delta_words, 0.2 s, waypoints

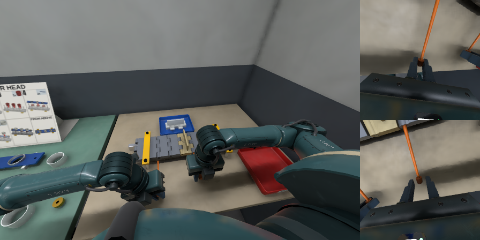R 78 449 207, 0 100 0, 99 0 16, 30. L -71 453 148, 34 94 5, 93 -34 15, 14. Base. Camera 494, 0 64 77, 100 0 0

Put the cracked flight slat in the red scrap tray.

R left 2 up 21 away 7 L tipaway 0 close 14
